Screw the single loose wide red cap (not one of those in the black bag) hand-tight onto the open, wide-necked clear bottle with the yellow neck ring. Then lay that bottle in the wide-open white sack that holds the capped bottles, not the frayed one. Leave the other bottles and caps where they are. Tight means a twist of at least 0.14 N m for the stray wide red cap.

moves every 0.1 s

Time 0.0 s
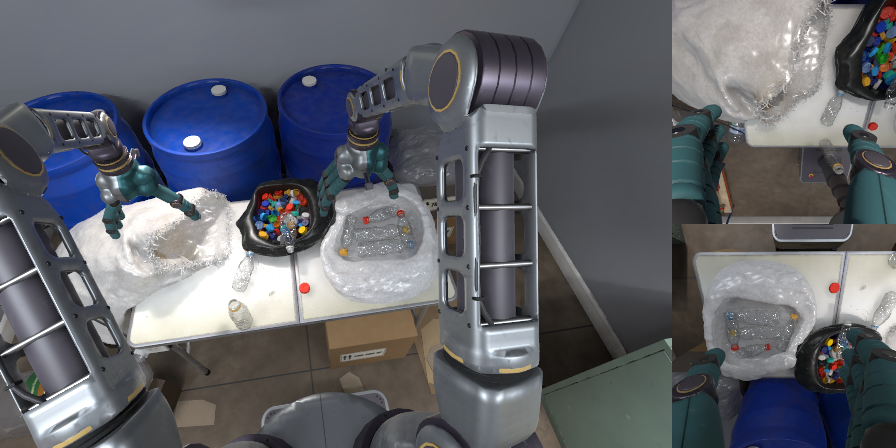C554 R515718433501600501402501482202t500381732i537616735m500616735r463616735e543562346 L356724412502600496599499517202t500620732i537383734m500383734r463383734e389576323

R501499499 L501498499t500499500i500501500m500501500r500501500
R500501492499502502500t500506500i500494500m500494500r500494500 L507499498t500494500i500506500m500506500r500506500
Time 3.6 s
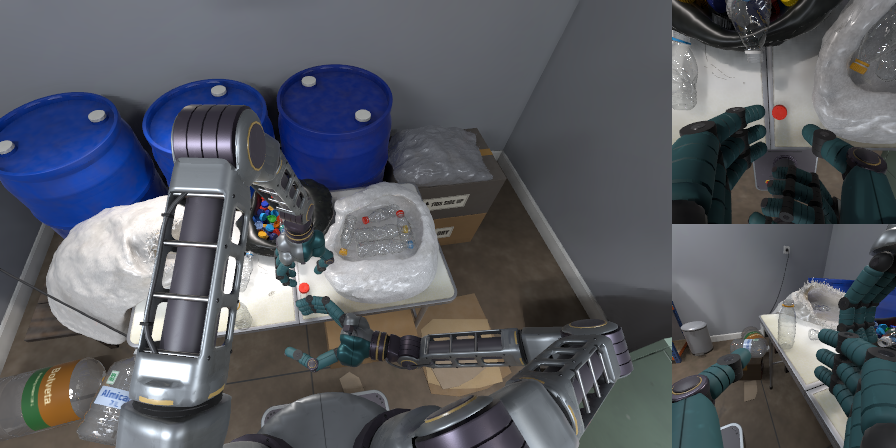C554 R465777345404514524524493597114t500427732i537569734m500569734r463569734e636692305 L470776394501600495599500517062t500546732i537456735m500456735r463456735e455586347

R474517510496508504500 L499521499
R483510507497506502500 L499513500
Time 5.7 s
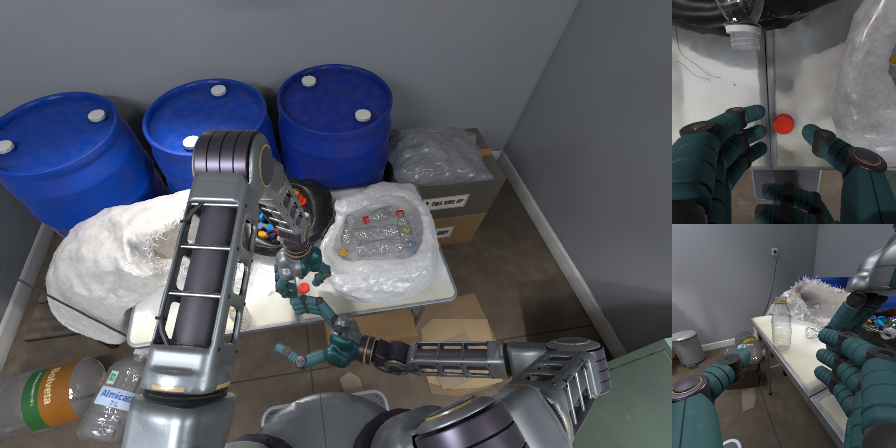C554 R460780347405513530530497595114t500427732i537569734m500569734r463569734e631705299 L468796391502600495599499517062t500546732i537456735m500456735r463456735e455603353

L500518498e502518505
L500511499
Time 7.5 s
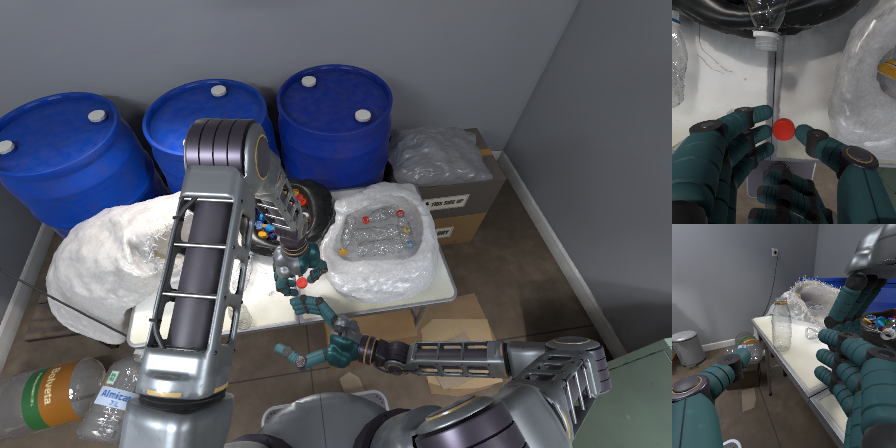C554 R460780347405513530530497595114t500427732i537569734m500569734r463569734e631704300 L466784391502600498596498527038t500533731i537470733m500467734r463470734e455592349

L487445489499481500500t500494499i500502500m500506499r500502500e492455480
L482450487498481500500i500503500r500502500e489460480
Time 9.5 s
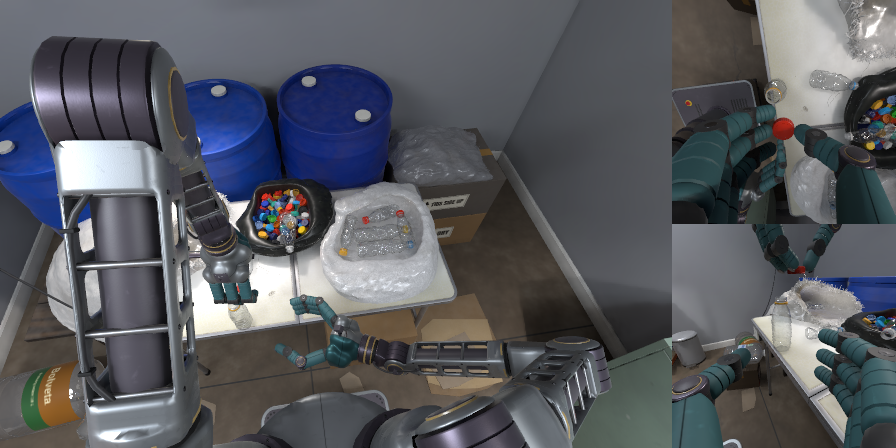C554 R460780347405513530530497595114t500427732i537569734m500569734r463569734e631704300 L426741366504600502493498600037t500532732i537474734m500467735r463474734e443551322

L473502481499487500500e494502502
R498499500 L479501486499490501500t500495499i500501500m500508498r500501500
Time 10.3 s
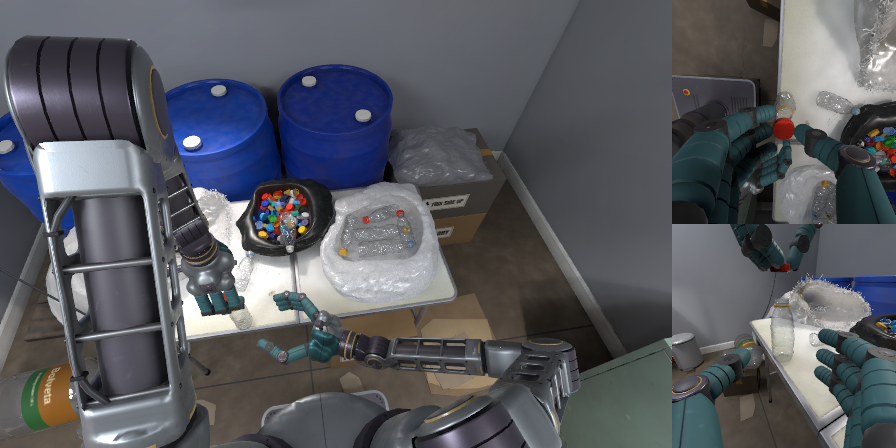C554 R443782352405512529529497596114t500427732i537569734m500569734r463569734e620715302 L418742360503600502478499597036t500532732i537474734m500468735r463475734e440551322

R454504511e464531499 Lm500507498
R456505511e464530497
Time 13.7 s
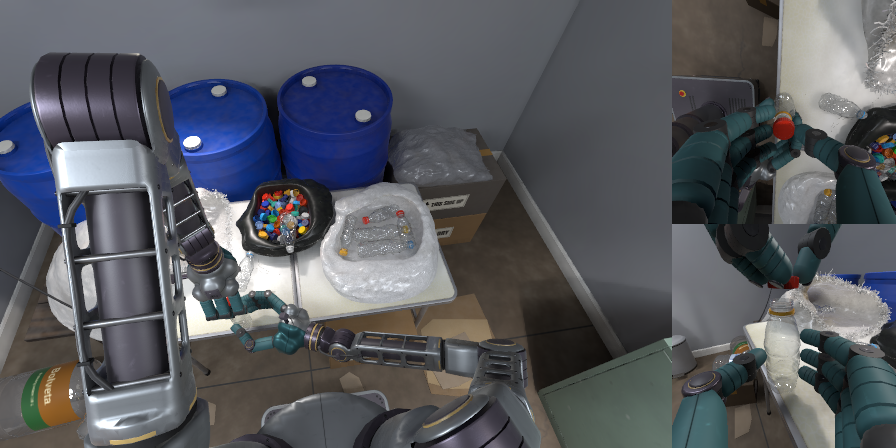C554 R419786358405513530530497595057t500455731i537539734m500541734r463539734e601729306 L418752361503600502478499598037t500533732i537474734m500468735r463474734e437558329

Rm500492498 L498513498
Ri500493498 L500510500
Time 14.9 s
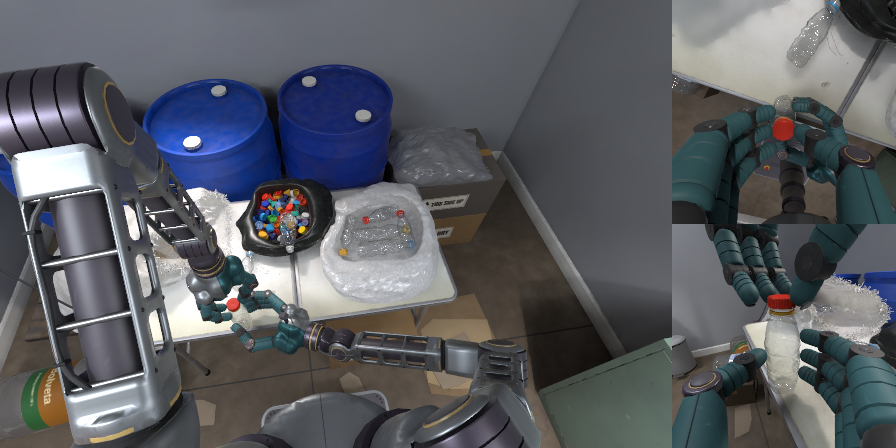C554 R419785359406513530530497595057t500456732i537539734m500541734r463539734e601729306 L417758359502600497592499540036t500532731i537474734m500468735r463474734e423562329

L501500500500556499500i500502500m500510498r500502500
L501500499500556499500r500501500
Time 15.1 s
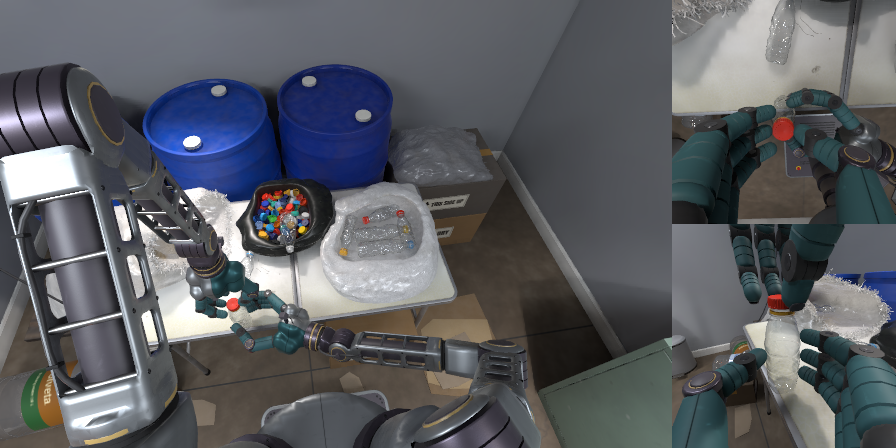C554 R419785359406513530530497595057t500456732i537539734m500541734r463539734e601729306 L417758358501600497600499502036t500531731i537475734m500467735r463475734e419562328

L500501499500556500500i500501500m500509498
L501501499500556500500t500496499i500499500m500508498r500499500
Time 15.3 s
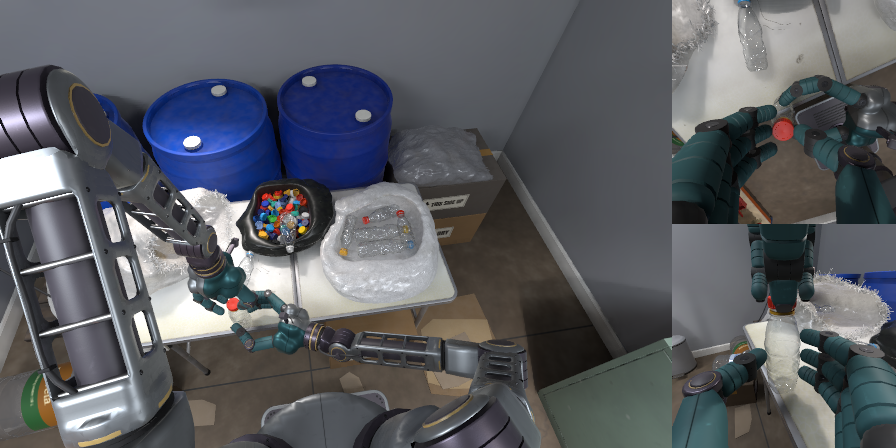C554 R419785359406513530530497595057t500456732i537539734m500541734r463539734e601729306 L416758358500600496593499463036t500531732i537476734m500468735r463476734e416562327

L501500499500557500500t500497499i500498500m500507498r500498500
L501500499500556500500t500498499
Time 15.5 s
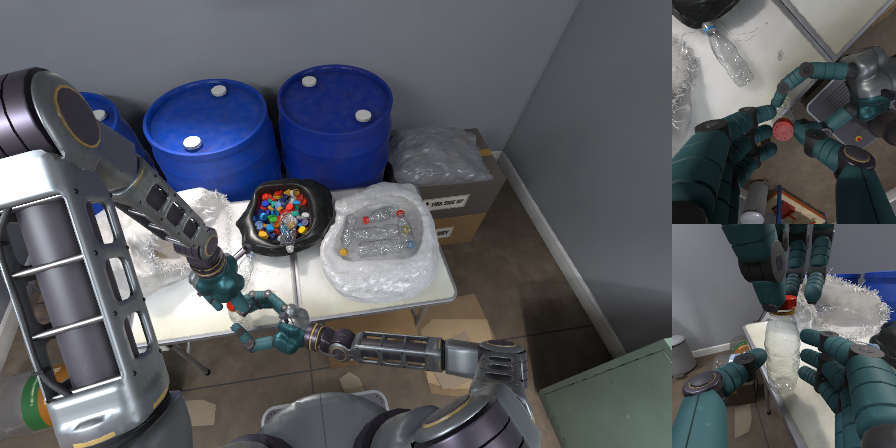C554 R419785359406513530530497595057t500456732i537539734m500541734r463539734e601729306 L416758358498600497571499430036t500532732i537475734m500468735r463475734e412563326

L500500499500556500500t500499500e473508495
L501500499500556500500t500497499m500508498
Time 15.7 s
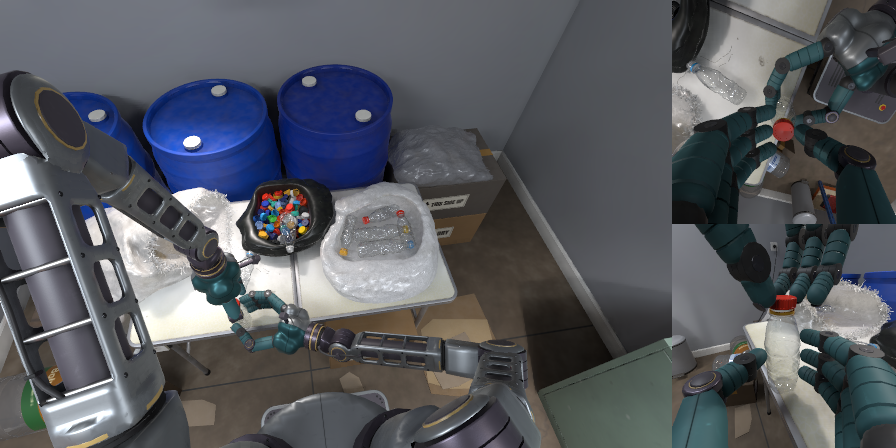C554 R419785358406513530530497595057t500456732i537539734m500541734r463539734e601729306 L416758359497600498539499408036t500532732i537474734m500468735r463474734e408563325

L500500499500556500500t500495499i500501500r500501500
L500500499500556500500t500494498
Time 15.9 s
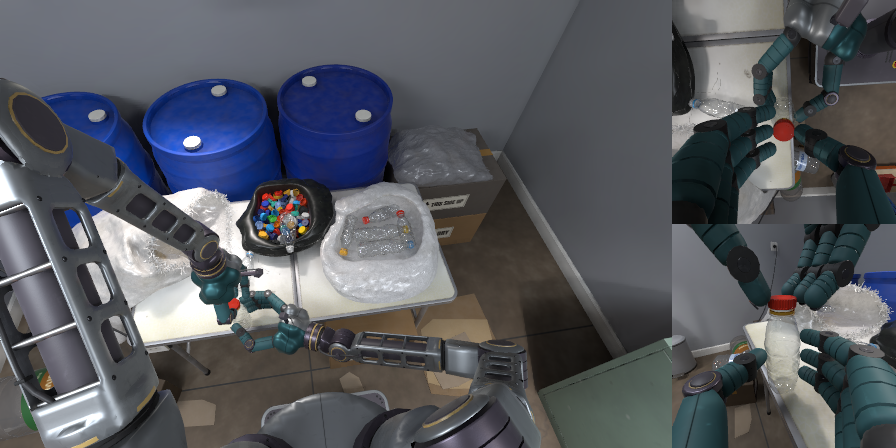C554 R419785358406513530530497595057t500456732i537539734m500541734r463539734e601729306 L415758359496600499500499400035t500532732i537474734m500469735r463474734e403565324

L500500499500556500500m500507498
L500500499500556499500
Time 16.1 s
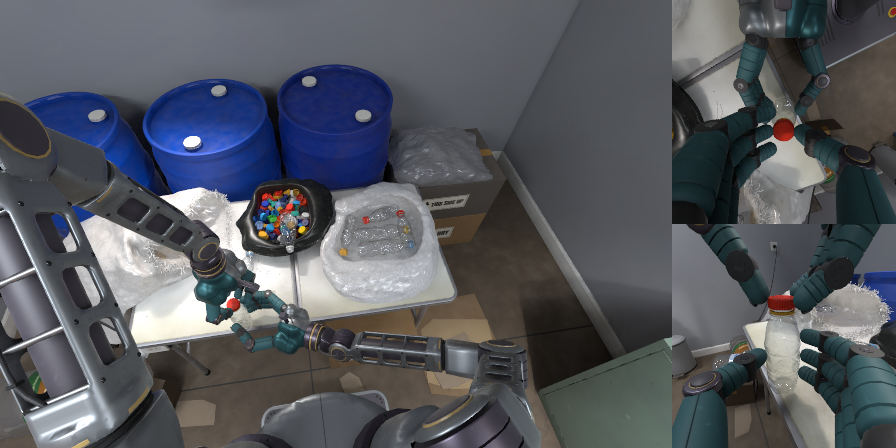C554 R419785359406513530530497595056t500456732i537539734m500541734r463539734e601729306 L415758360495600500462498408034t500532731i537475734m500469735r463475734e398566322

L500500499500556499500t500495499
L499500499501557499500
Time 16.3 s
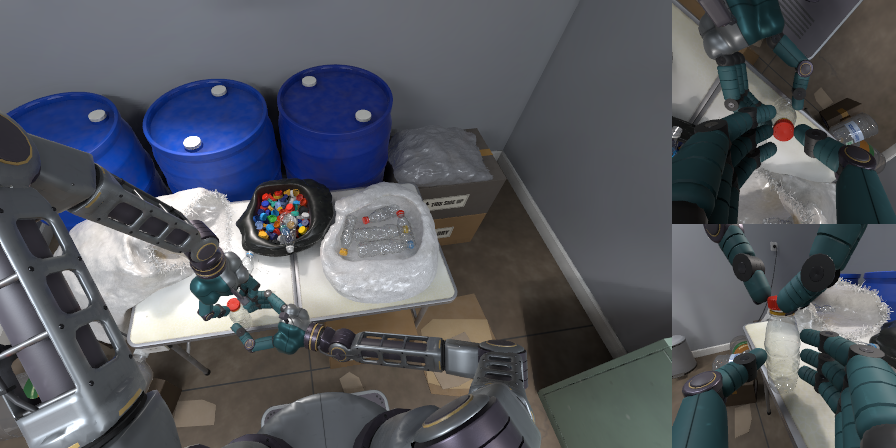C554 R419785359406513530530497595056t500456732i537539734m500541734r463539734e601729306 L415758360496600501429498429034t500532731i537475734m500469735r463475734e392568320

L500500499501557499500
L500500499501556500500
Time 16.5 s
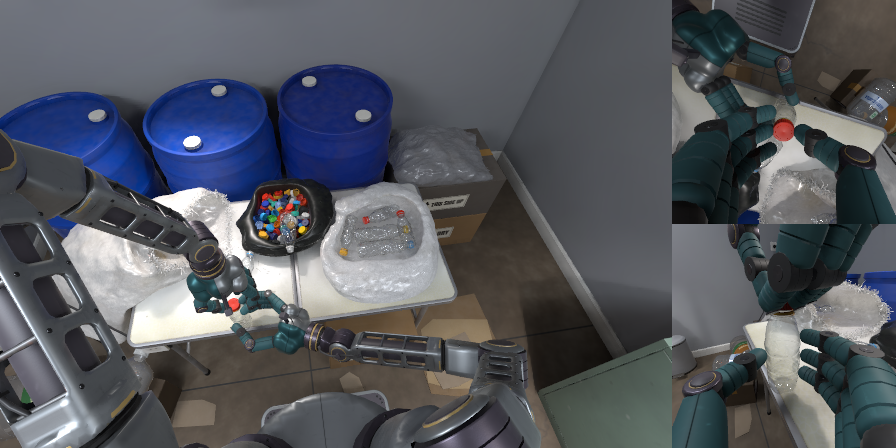C554 R420785358406513530530497595056t500456732i537539734m500541734r463539734e601729306 L416758360497600503407499463035t500532731i537475734m500469735r463475734e388570318

L500501500500554500500e479513495
L500501500500553500500i500499500
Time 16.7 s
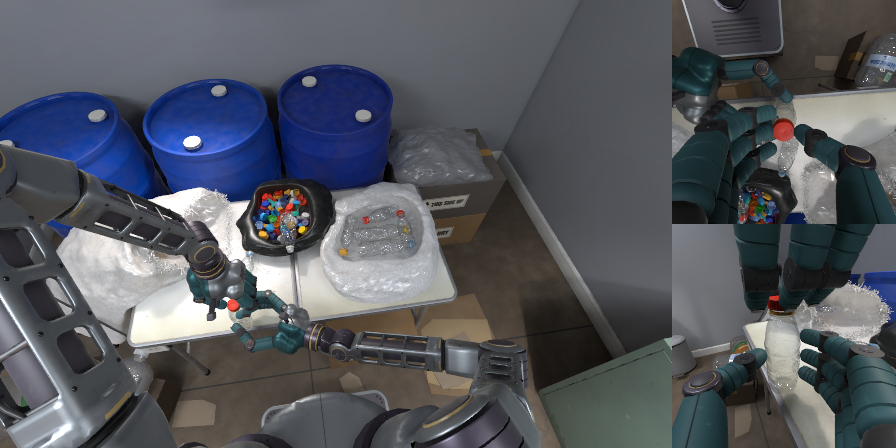C554 R420785359406513530530497595056t500456732i537539734m500541734r463539734e601729306 L416758361498600503400498501035t500532731i537475734m500469735r463475734e384571317

L500501500500553499500m500506498
L500500500501546499500t500496499
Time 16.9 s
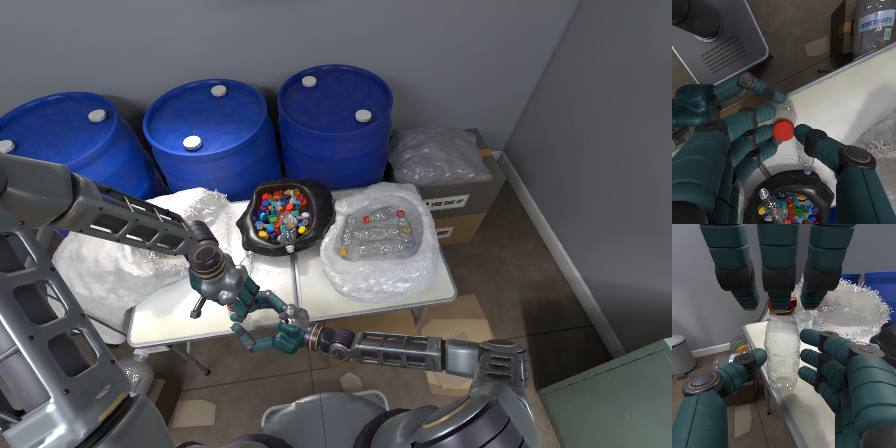C554 R420785359406513530530497595056t500456732i537539734m500541734r463539734e601729306 L416758361500600503407498537035t500532731i537475734m500469735r463475734e381573316

L500500500501527499500
L501500500t500495499m500507498
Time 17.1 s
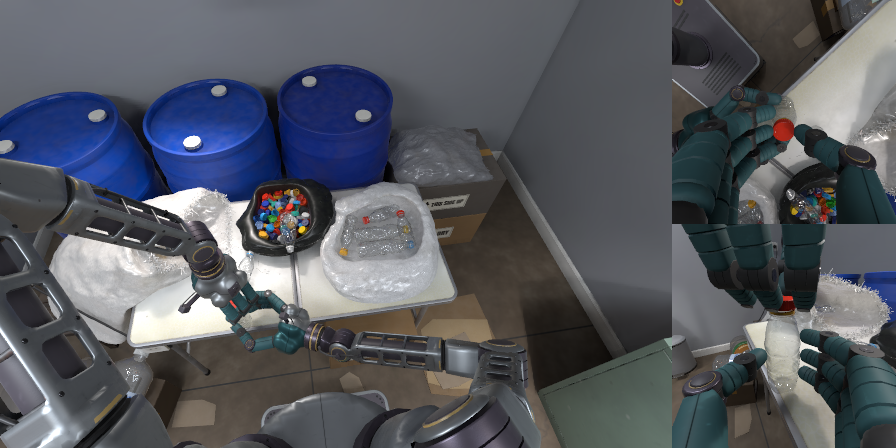C554 R420785359406513530530497595056t500456732i537539734m500541734r463539734e602729306 L417758361501600504418499557035t500532731i537474734m500469735r463475734e379574315

Li500501500
hold
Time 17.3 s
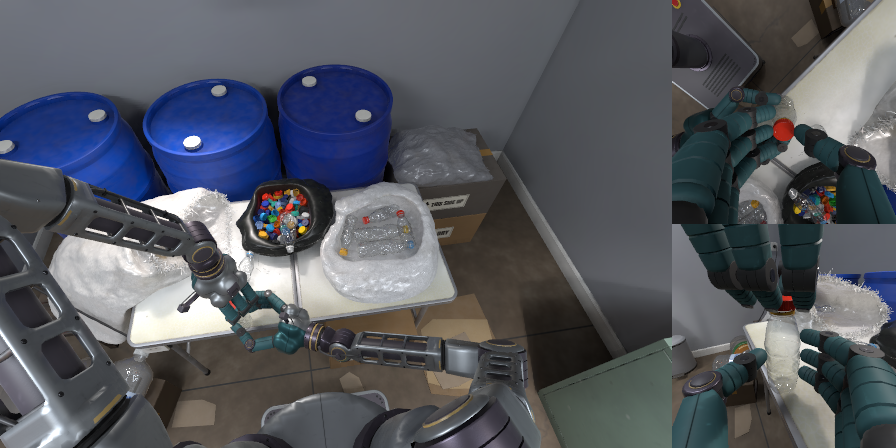C554 R420785359406513530530497595056t500456732i537539734m500541734r463539734e601729306 L417758361501600504419499558035t500532731i537474734m500469735r463475734e379574315

Rt500513497i500492498m500491498r500494499 Lt500494499
Rt500521494i500489497m500487497r500490498 Lt500487496i500504499m500511497r500504499
Ri500488497m500486497 L501500499500501500500t500480493i500508498m500515496r500508498
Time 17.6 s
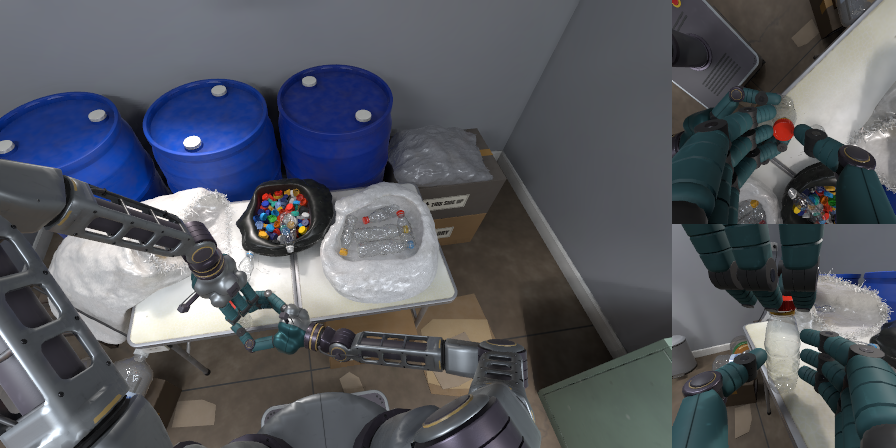C554 R420785359405513530530497595056t500456731i537538734m500541734r463538734e601729306 L417758361501600504418499558034t500531731i537476734m500469735r463475733e379574315

Rt500522494i500487497r500489498 L501501499500515500500t500479492i500508497m500516495r500508497
Rm500486497 L502501499500532500500t500482494m500517495r500506498
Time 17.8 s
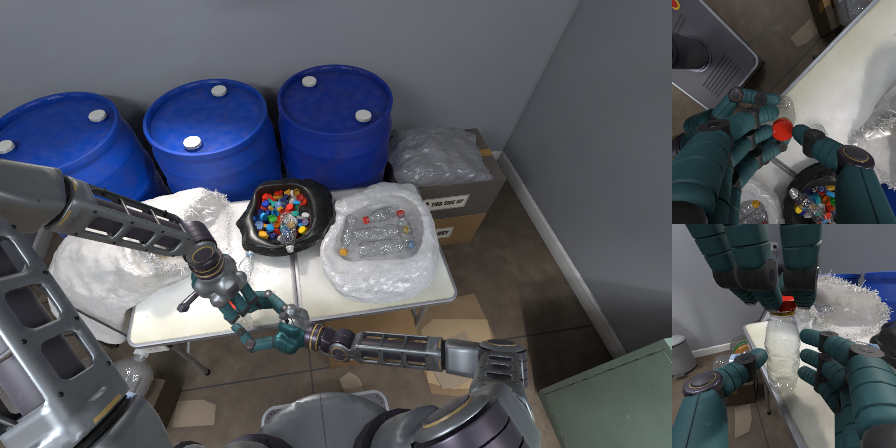C554 R420785358405513530530497595055t500457731i537538734m500540734r463538734e601729306 L417758361501600504422498563032t500528730i537481732m500468735r463481732e378574315

L501501499500544500500t500485495i500502499m500519494
L501501498500547500500t500488496r500500501e488512498
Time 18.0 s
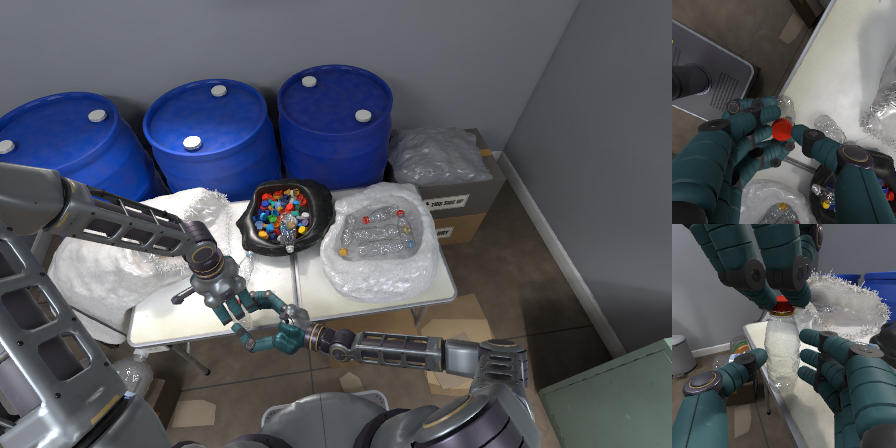C554 R420785358405513530530497595055t500457731i537538734m500540734r463538734e601729306 L417758361502600503444498583032t500527730i537483731m500467735r463483731e377575314

L501502498500547500500t500489497i500499501m500518495r500499501
L501502498500547499500t500490497i500498501m500517495r500498501
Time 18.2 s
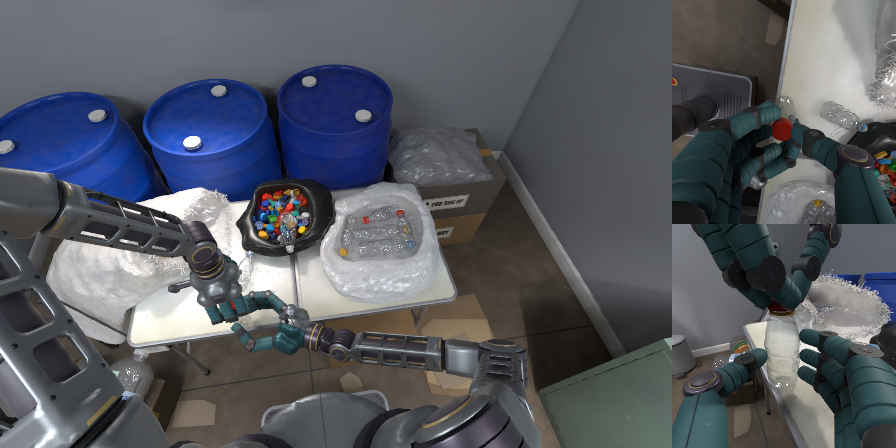C554 R420785358405513530530497595055t500457731i537537734m500540734r463538734e601729306 L417758360503600502474498597032t500528730i537483731m500468735r463483732e374577313

L501502498500547500500t500490497
L500502498500546500500t500491498i500498501m500515496r500498501
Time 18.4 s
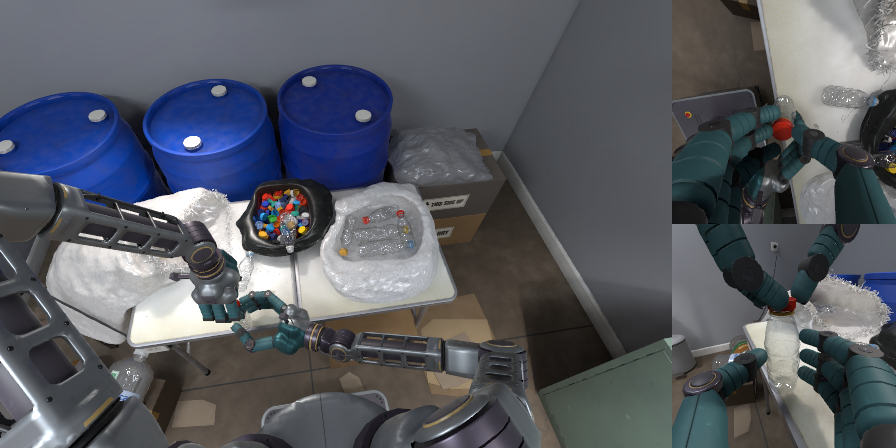C554 R420785358406513530530496595055t500456731i537537734m500540734r463538734e601729306 L418758360503600501507498600031t500528731i537482732m500468735r463482732e373578313

L502502498499532500500t500492498i500498501r500498501e492511500
L501502498499515500500
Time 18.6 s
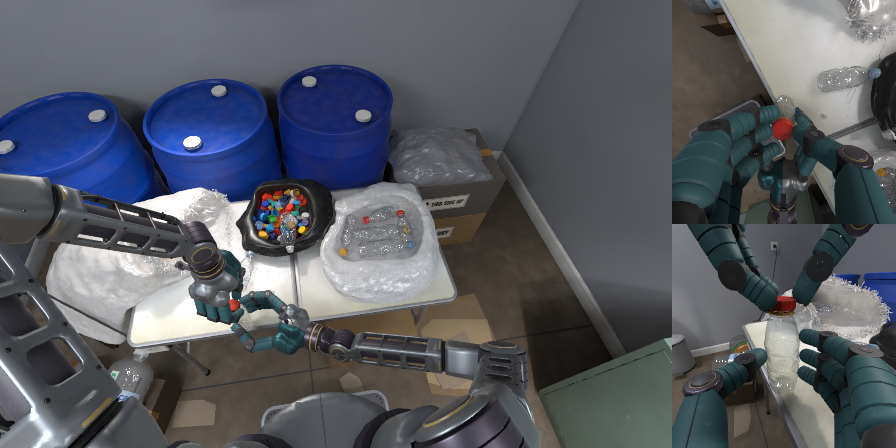C554 R419785358406513530530496595055t500456731i537537734m500540734r463537734e601729305 L418758360503600500532498595031t500528731i537481732m500468735r463481732e371579312

Lt500493498m500512497
Lt500494498i500498500r500498500
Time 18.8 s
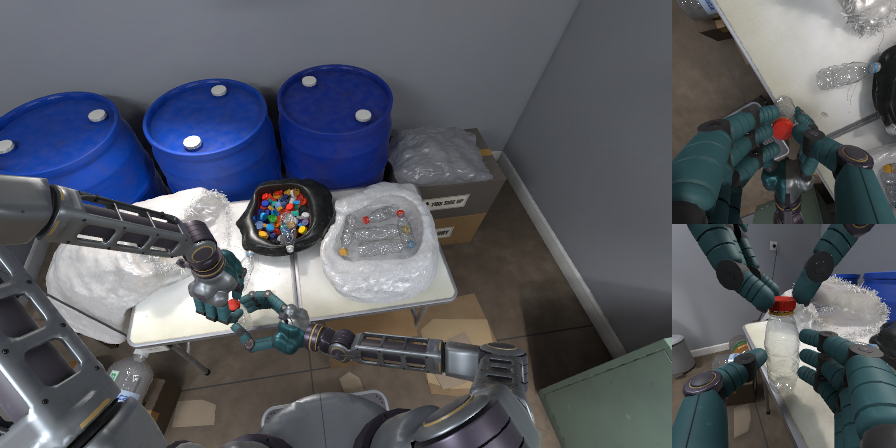C554 R420785359406513531530497595055t500456732i537537734m500539734r463537734e601730304 L418758360503600500534499594032t500528731i537480733m500468735r463481733e371579312

hold
Rt500524493m500486497 Lt500496499i500499500m500507498r500499500
Rm500486496r500489497 Lt500499500i500501500m500501500r500501500
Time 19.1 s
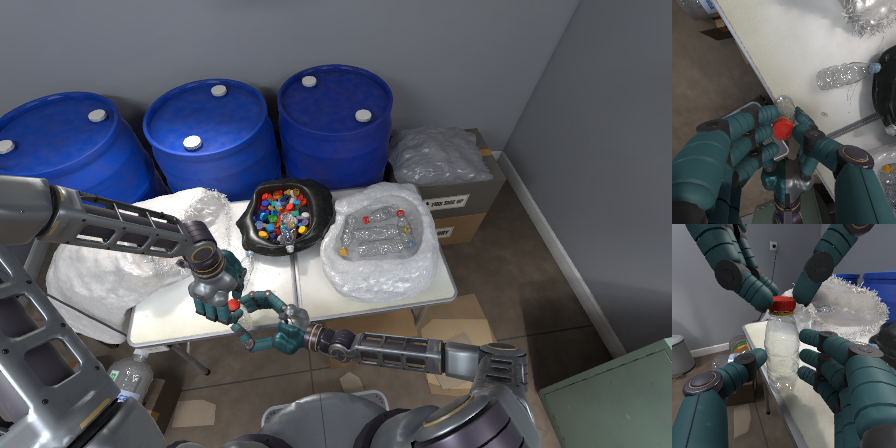C554 R419785359406513531530497595055t500456731i537537734m500539734r463537734e601730304 L418758360503600500534499594032t500529731i537479733m500468735r463479733e371579312

Lt500501500i500501500m500499500r500501500
Lt500501500i500499500m500499500r500499500
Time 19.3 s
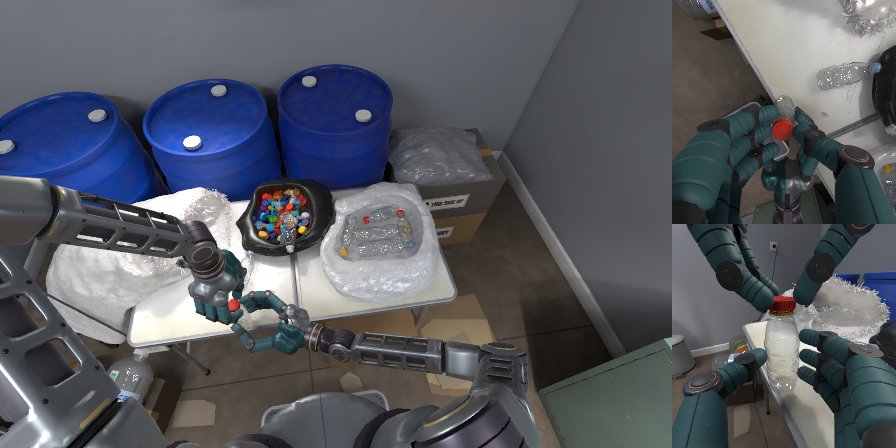C554 R420785358406513531530497595055t500456731i537537734m500539734r463537734e601730304 L418758360504600500534499594035t500530731i537480732m500467736r463480733e371579312

Lt500502500i500498500m500498500r500498500
Lt500502500i500497500m500498500r500497500
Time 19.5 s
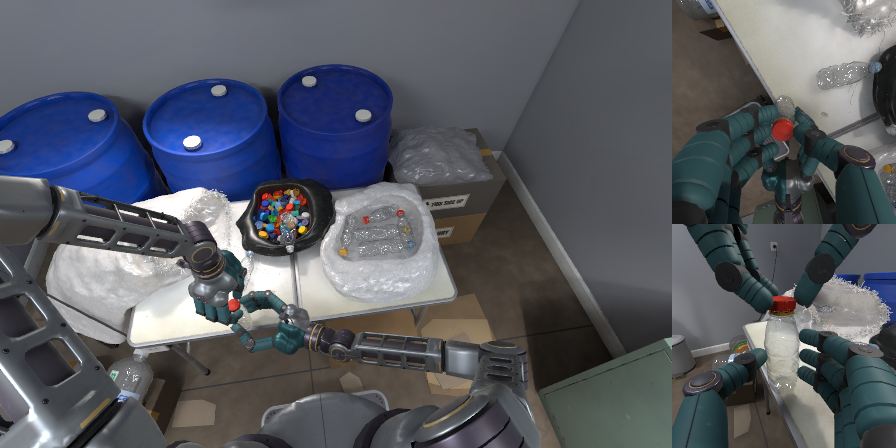C554 R420785358406513530530497595055t500456731i537537734m500539734r463537734e602729305 L418759359504600500534499594037t500531731i537478733m500466736r463478733e371579312

Lt500508500i500489501m500493499r500488501
Lt500515500i500483501m500490499r500483501
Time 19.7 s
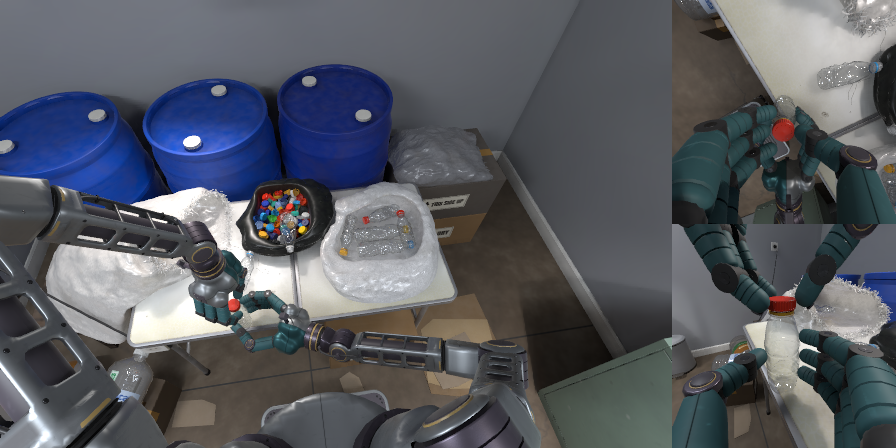C554 R420785358406513530530497595055t500456731i537537734m500539734r463537734e602729305 L418759359504600500535499594044t500534731i537473733m500462735r463473733e371580312

Lt500517500i500485501m500493499r500484501
Lt500509501i500490501m500498500r500490501
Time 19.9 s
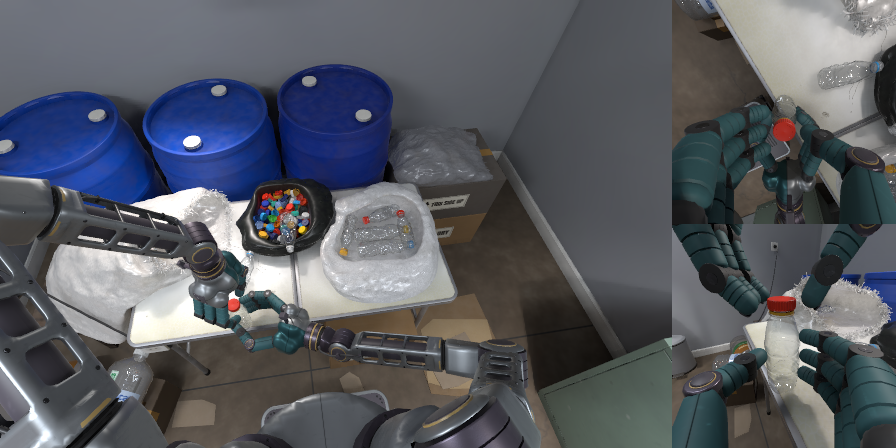C554 R419785358405513530530497595055t500456731i537537734m500539734r463537734e602729306 L418759359504600500535499594060t500545731i537462734m500457735r463462734e371580312

Lt500501501m500502500
Lm500502500
hold
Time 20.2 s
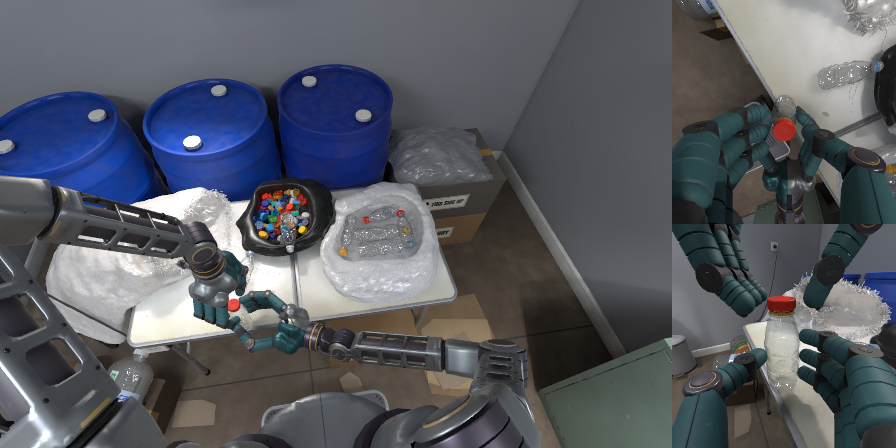C554 R419785358405513530530497595055t500456731i537537734m500539734r463537734e601729306 L418759359503600500535499594058t500544732i537460734m500459735r463460734e371580312

hold
L500499499500494500500
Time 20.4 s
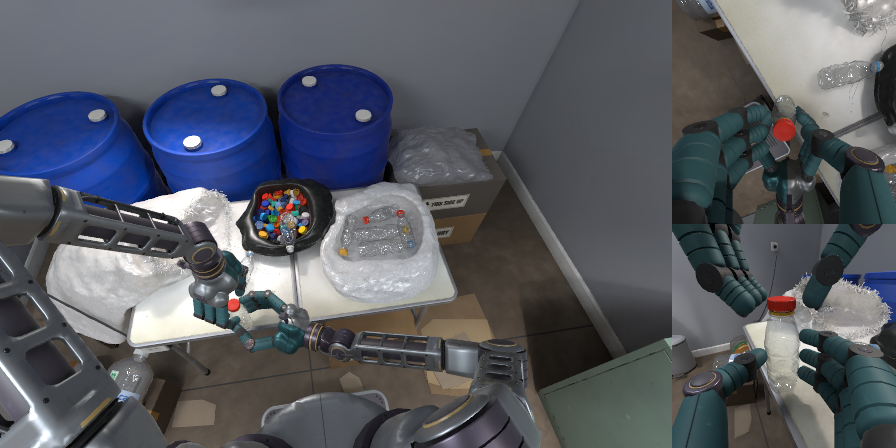C554 R419785358405513530530497595055t500456731i537537734m500539734r463537734e601729306 L418759359503600500535499594057t500544732i537460734m500459735r463460734e371580312

L500499499500479500500
L501500499500466500500
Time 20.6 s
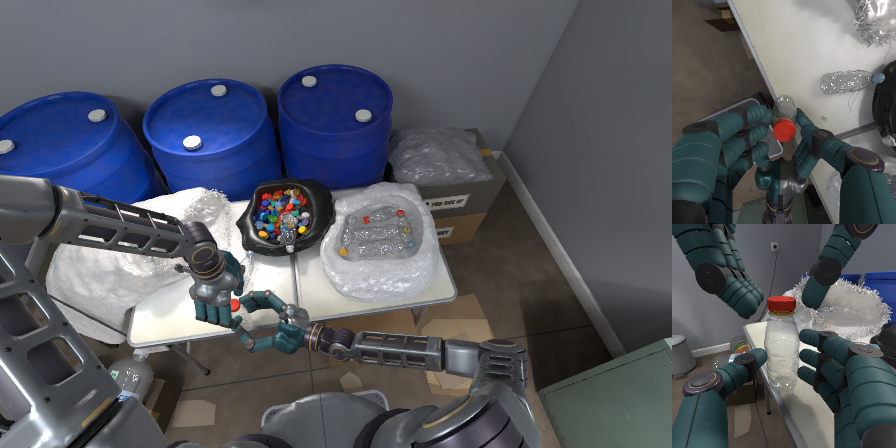C554 R420785358405513530530497595055t500456731i537537734m500539734r463537734e602729306 L418759359504600500517499599057t500544732i537460734m500459735r463460734e372580312

L501500499500460500500
L501500499500465500500
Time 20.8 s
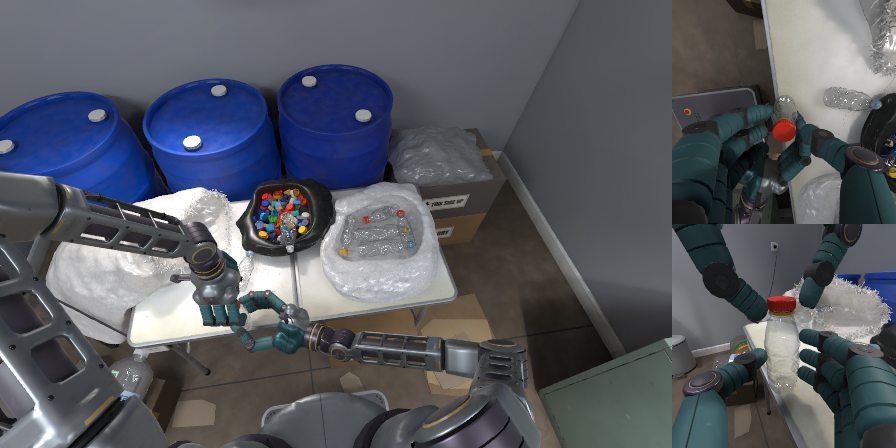C554 R419785358405513530530497595055t500456731i537537734m500539734r463537734e601729306 L418760360504600501489499599057t500544732i537460734m500459735r463460734e373579313

L501499499501480500500
hold
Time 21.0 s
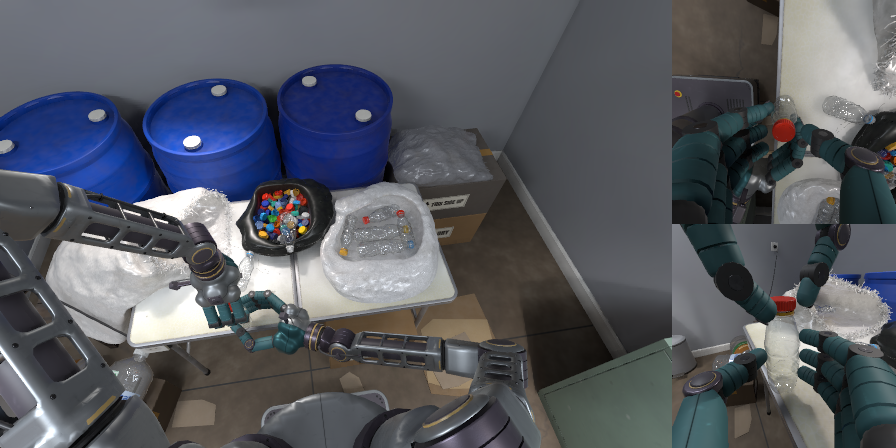C554 R419785358405513530530497595055t500456731i537537734m500539734r463537734e601729306 L418760360504600502477499597057t500544732i537460734m500459735r463460734e374578314

L501498499500501501500
hold
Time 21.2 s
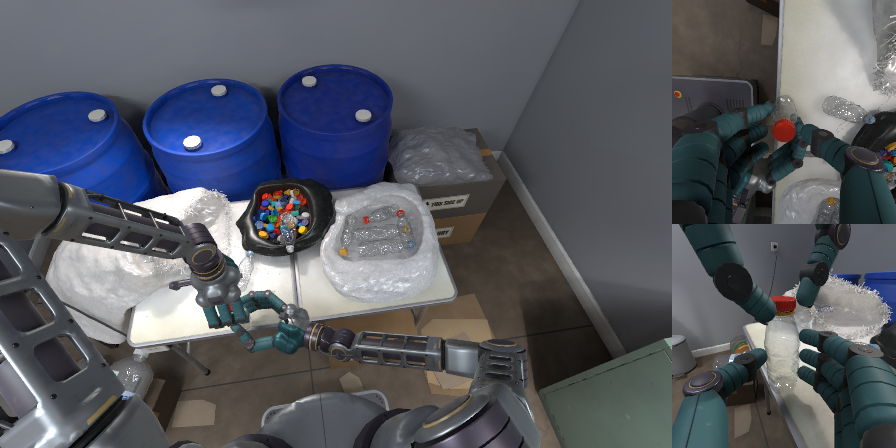C554 R419785358405513530530497595055t500456731i537537734m500539734r463537734e601729306 L418760360503600502478499598057t500544732i537460734m500459735r463460734e374578314

hold
L501499499t500498500i500501500m500502500r500501500
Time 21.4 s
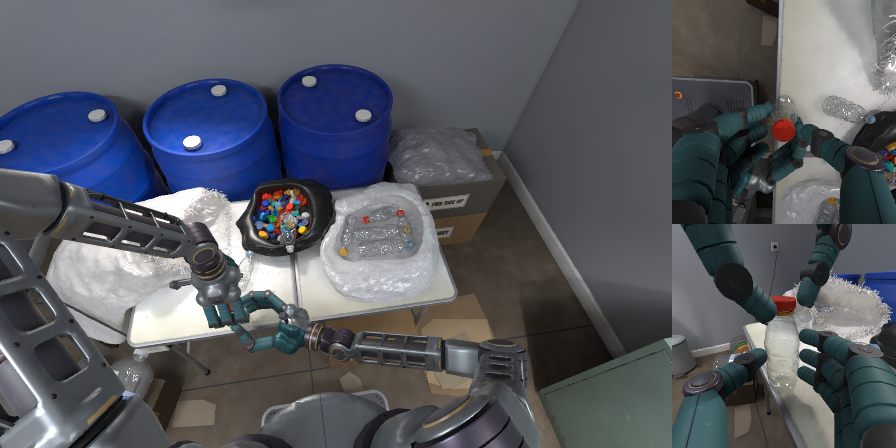C554 R419785358405513530530497595055t500456731i537537734m500539734r463537734e601729306 L418760360503600502478499598057t500544732i537460734m500459735r463460734e375578314

L502499499t500492500i500507500m500507500r500507500
Lt500487500i500511500m500512500r500512500
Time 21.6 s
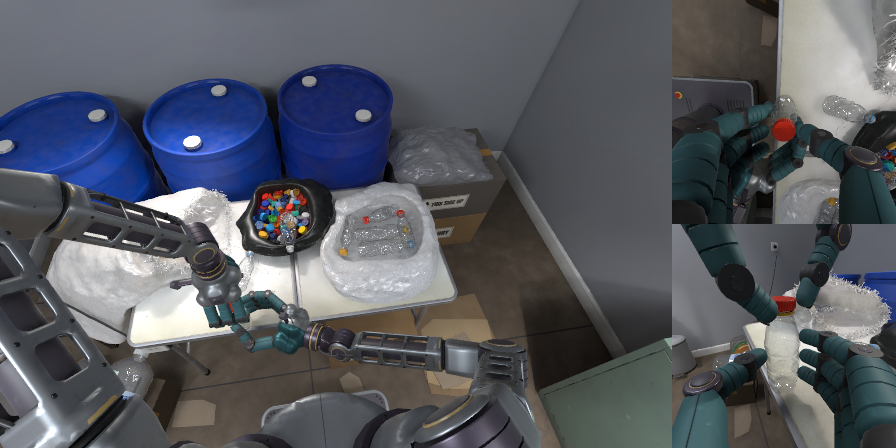C554 R419785358405513530530497595055t500456731i537537734m500539734r463537734e601729306 L418760360503600502478499598049t500540732i537463734m500463735r463463734e375578314

Lt500487500i500511500m500512500r500512500
Lt500498500i500500501m500501500r500500501
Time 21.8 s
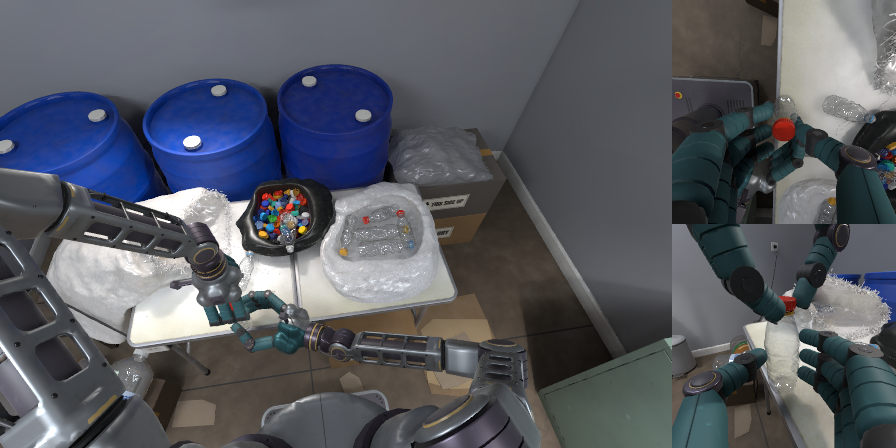C554 R419785358405513530530497595055t500456731i537537734m500539734r463537734e601729306 L418760360503600502479499598039t500534733i537470734m500467735r463471734e375578314

L501498500500503500500t500495497i500501499m500503498r500500499
L501499499500517500500t500487494i500504498m500508497r500503498
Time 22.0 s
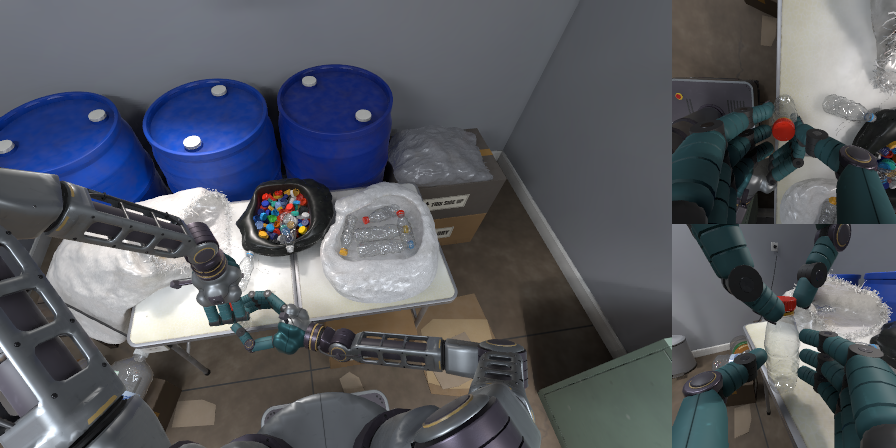C554 R419785358405513530530497595055t500456731i537537734m500539734r463537734e601729306 L418760360503600502482499598039t500534732i537469734m500467735r463469734e375578314

L500499499500532500500t500479492i500510497m500512496r500510497e491508498
L500499499500541500500m500513496
